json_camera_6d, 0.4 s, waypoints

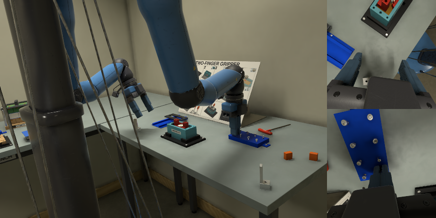R 281 87 1088, 10 96 27, -80 24 -55, 5. L -83 11 1218, 48 88 2, -48 29 -83, 80. Base. Camera 1238, -10 -96 -27
{"right": {"position": [0.281, 0.087, 1.088], "rotation": [0.594, 0.159, -0.789, -0.798, 0.239, -0.553], "gripper": 0.005}, "left": {"position": [-0.083, 0.011, 1.218], "rotation": [0.733, -0.385, -0.561, -0.483, 0.286, -0.828], "gripper": 0.080}, "base": [0.000, 0.000, 0.000]}

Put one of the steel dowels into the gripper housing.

{"right": {"position": [0.280, 0.083, 1.086], "rotation": [0.594, 0.159, -0.789, -0.798, 0.241, -0.552], "gripper": 0.000}, "left": {"position": [-0.083, 0.011, 1.218], "rotation": [0.733, -0.385, -0.561, -0.483, 0.286, -0.828], "gripper": 0.080}, "base": [0.000, 0.000, 0.001]}
